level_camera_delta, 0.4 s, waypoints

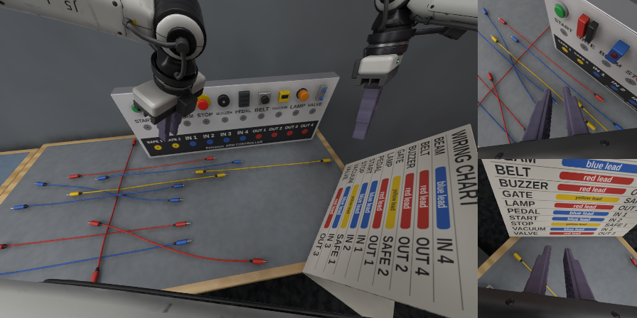R 304 277 326, 11 95 -29, -70 -14 -70, 22. L -179 284 331, -40 89 23, 52 2 85, 19. Base. Head 6 50. Camera 508, 0 76 65, 100 0 0

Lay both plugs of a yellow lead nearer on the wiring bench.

R503573562500451481500 L529597523503454506500 B500500500
